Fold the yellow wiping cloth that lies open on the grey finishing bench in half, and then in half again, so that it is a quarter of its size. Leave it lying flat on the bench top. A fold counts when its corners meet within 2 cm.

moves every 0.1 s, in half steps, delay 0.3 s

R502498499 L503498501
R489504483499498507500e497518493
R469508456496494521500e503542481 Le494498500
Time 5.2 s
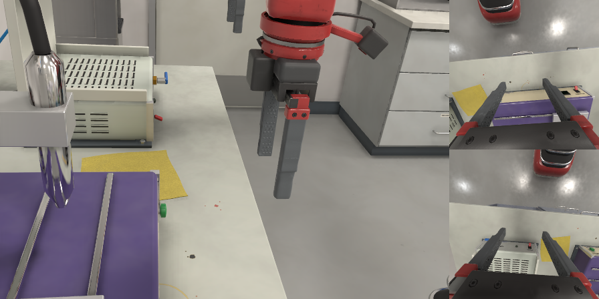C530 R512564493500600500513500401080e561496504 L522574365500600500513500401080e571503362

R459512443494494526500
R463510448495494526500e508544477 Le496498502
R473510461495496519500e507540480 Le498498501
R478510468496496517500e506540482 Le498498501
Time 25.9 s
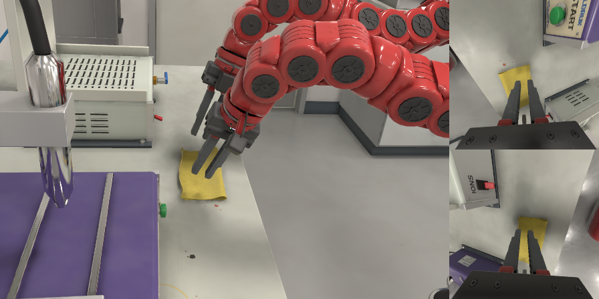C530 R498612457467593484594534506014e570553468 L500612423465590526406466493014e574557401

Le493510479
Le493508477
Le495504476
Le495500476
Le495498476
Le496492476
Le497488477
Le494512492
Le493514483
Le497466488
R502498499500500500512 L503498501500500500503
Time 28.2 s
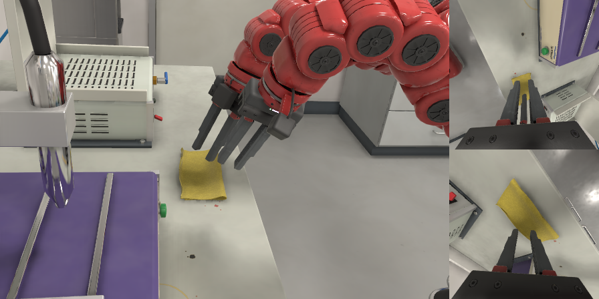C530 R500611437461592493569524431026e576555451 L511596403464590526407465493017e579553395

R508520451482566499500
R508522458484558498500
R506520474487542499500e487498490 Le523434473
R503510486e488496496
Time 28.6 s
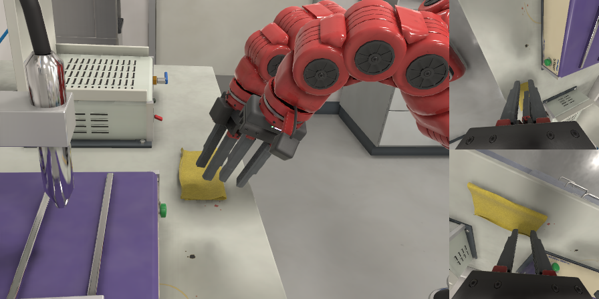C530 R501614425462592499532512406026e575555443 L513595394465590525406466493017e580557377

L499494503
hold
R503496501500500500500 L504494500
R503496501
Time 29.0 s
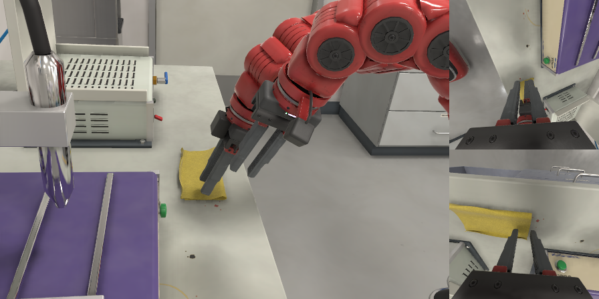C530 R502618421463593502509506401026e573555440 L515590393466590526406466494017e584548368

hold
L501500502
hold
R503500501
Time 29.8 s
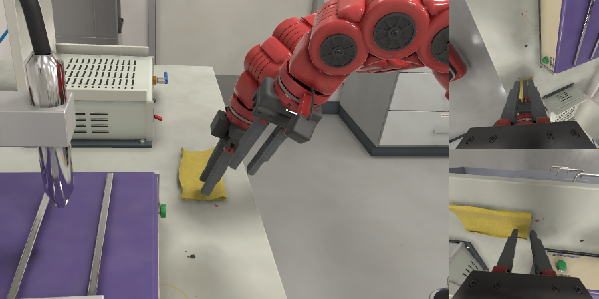C530 R502618421463593502509506401026e573555440 L515590393465590526406465493017e585546368

hold
R503506501499500503500
R503502501499500503474
hold
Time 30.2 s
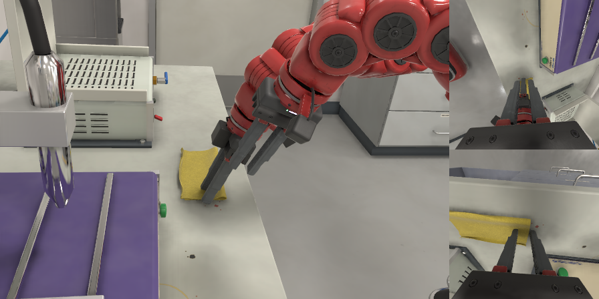C530 R503623420463593501509505401026e574557441 L515590393465590526406465493017e585546368

hold
R502504499
hold
hold
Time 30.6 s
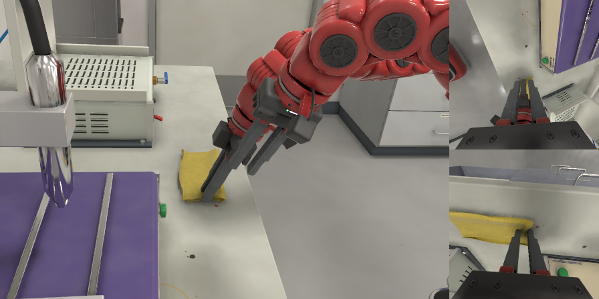C530 R502623421461592501509505401007e575559440 L515590393465590526406465493017e585546368

R503498501497498499500
R502476504486498497500
R501458508475500497500
R501460508477500497500
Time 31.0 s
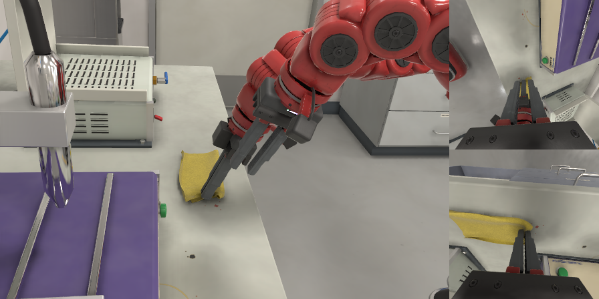C530 R502622420461592501509505401002e575558440 L515590393465590526406465493017e585546368

hold
hold
hold
hold
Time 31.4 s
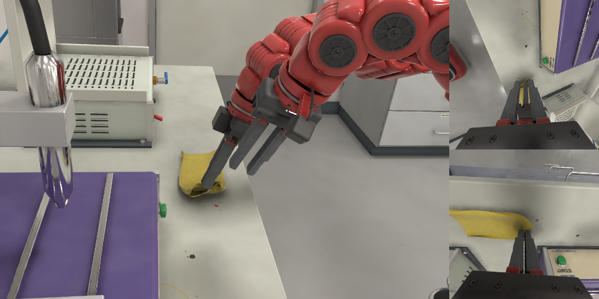C530 R502617421463592490510493401002e576558444 L515590393465590526406465493017e585546368

hold
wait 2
R503498503
hold
hold
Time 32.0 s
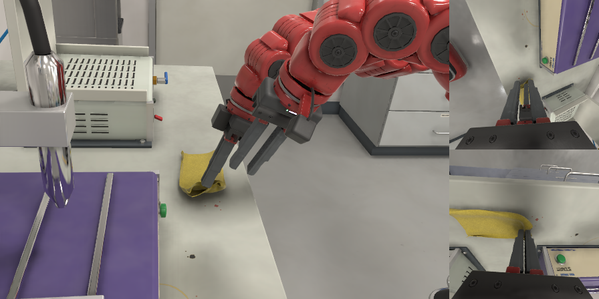C530 R502617422463592490510493401002e575558444 L515590393465590526406465493017e585546368

hold
R503494501487500499500
R501490502472500496500
R500486504462502496500
R500484506456502494500
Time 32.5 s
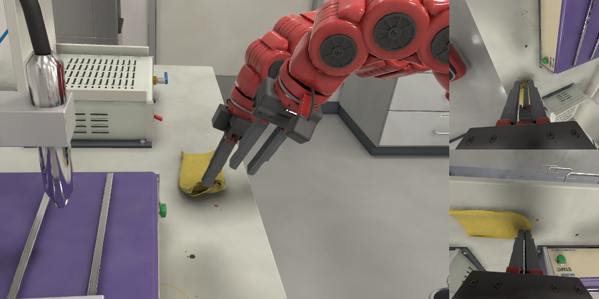C530 R502617422463592490510493401002e575558444 L515590393465590526406465493017e585546368

R502482510455500495500
R501480513455498495500
R500476515453498496500
R501476517453500496500
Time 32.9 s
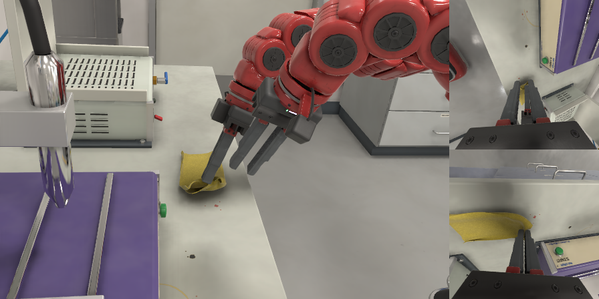C530 R502615422465590473509474404002e575559451 L515590393465590526406465493017e585546368

R499476520453500496500
R500478522455500495500
R501480523455498495500
R500480526455498495500
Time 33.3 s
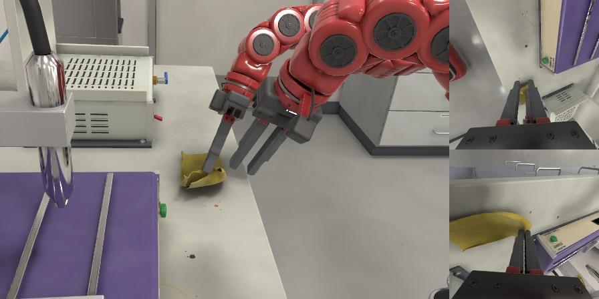C530 R502612425467580449508448415002e574562464 L515590393465590526406465493017e585546368

R501484530453498496500
R504486535454500493500
R503494550456500494500
R498500570463500494500
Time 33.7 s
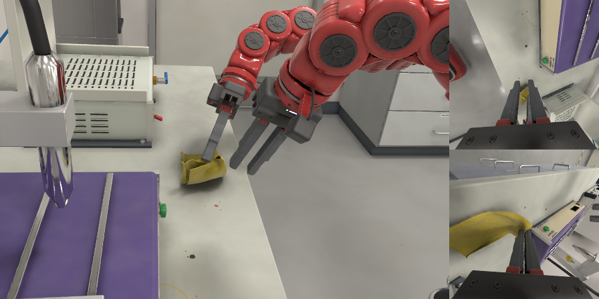C530 R501609428470564429506427432002e573565479 L515590393465590526406465493017e585546368

R495514588
R489524600497502499500
R492534586519502503500
R498540559529500503500
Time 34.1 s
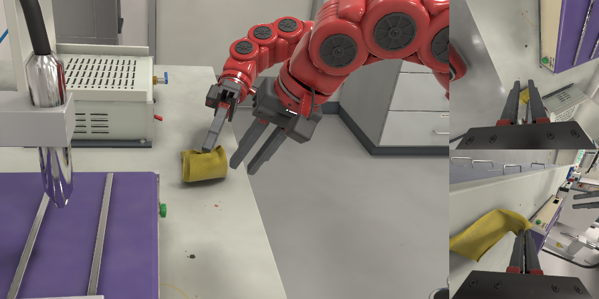C530 R502608436472544415504412453002e570567497 L515590393465590526406465493017e585546368

R503536533534500503500e501490493
R504528516529500503500e504492483
R502514506520500502500e503496481 L502498499
hold
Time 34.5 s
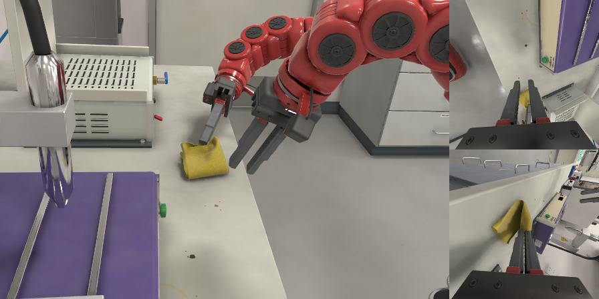C530 R500614451471548417504414449002e568566508 L515590393465590526406465493017e585546368

hold
L503496501
hold
hold
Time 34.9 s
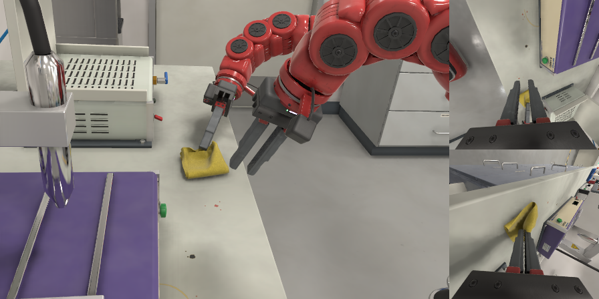C530 R500617453470558424505422438002e569566504 L515590393465590526406465493017e585546368

R500498504
R496500512
R496498512
hold
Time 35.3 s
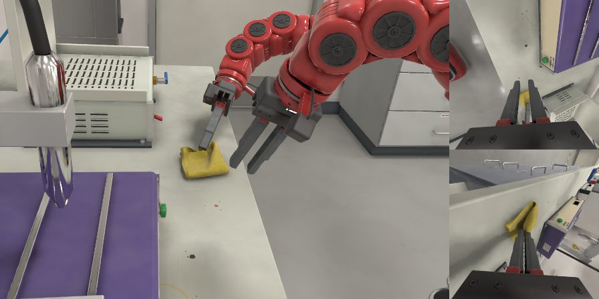C530 R500618454470558424505422438002e569566504 L515590393465590526406465493017e585546368

hold
hold
R502498499
L502498499
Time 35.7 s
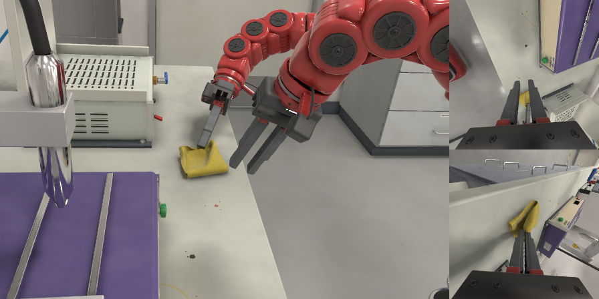C530 R499618455470558424505422438002e568564507 L515590393465590526406465493017e585546368

R500498500
R496498502
R494496502
hold
R500494500500500500512
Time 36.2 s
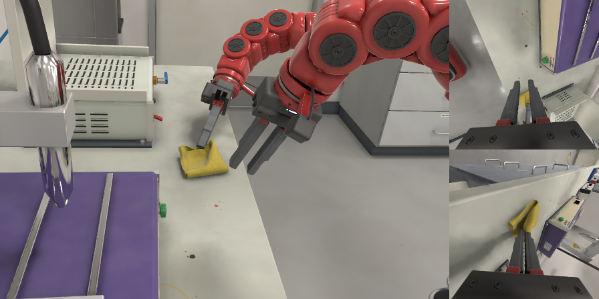C530 R498618455470558424505422438002e567564507 L515590393465590526406465493017e585546368

hold
hold
hold
R508492508
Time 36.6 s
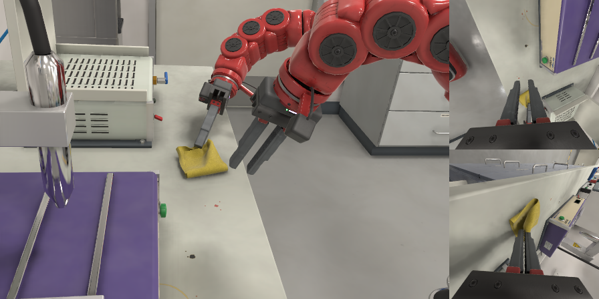C530 R497618456470558424505422438005e566562508 L515590393465590526406465493017e585546368

R514482524
R520466539503500501500
R518450544507500501500e521494509
R515440537513500501540
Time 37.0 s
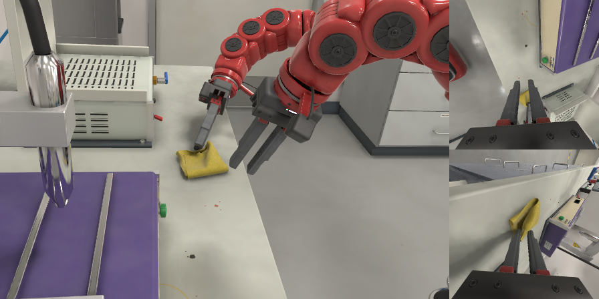C530 R497618456470558424505422438014e566562508 L515590393465590526406465493017e585546368

R506432526520498502540
R502432514525498503540
R500436506525498503529
R502450504518500501500
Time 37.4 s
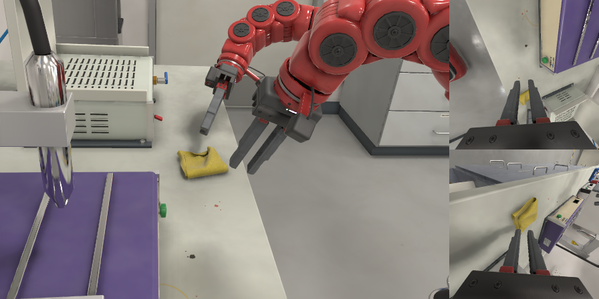C530 R500610463470561427505425435016e570563508 L515589393465590526406465493017e585546368

R502470499
hold
hold
R502496499
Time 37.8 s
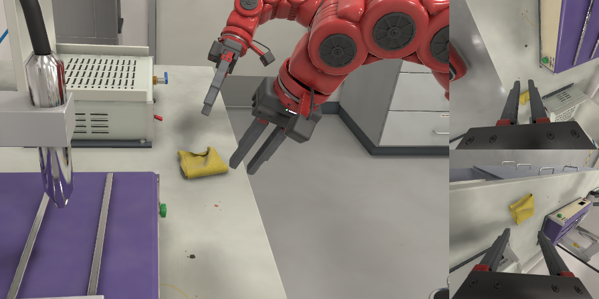C530 R500600466468570436507435425060e570559501 L515590393465590526406465493017e585546368

hold
hold
hold
R501496497
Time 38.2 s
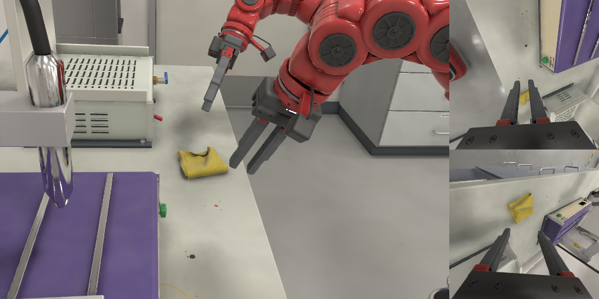C530 R500598466469571437506435424060e570558500 L515590393465590526406465493017e585546368

hold
hold
R501498497
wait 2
R504502494517492499460
R506510489532486500460
R508518482547478498460
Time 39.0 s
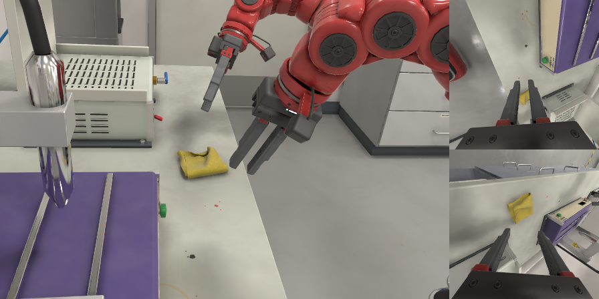C530 R500598465469571437506435424060e570558500 L515590393465590526406465493017e585546368

R510526476553476498462e474458426
R512532476557474496500e479452422
R515536474559474497500e484452418
R516540472558474498500
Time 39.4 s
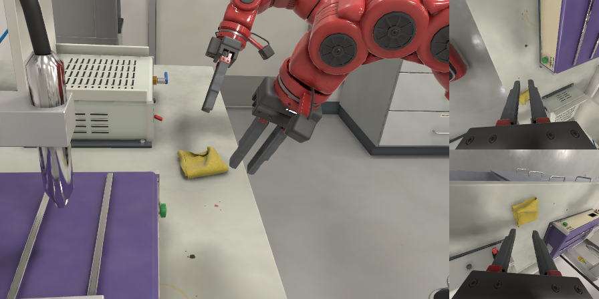C530 R501601463474582449514451414029e567555494 L515590393465590526406465493017e585546368

R516544470554476499500
R512544471543482500500
R512542478534486499500
R508534488520492501500 L503498501
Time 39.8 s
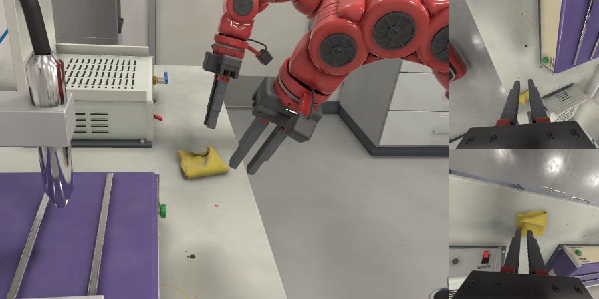C530 R503608458482596477528482406012e564547480 L515590393465590526406465493017e585546368

R508532494
R510528502
R511526506
R509524507
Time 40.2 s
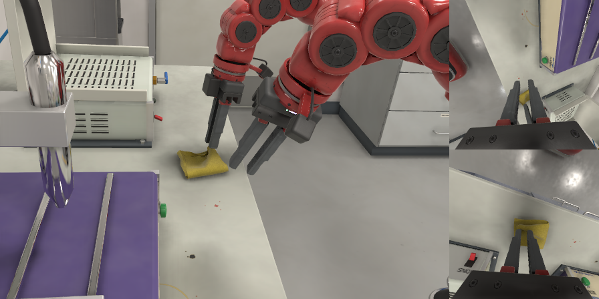C530 R504616455484599494536500407012e564547470 L515590393465590526406465493017e585546368

R509522505
hold
hold
R503498501
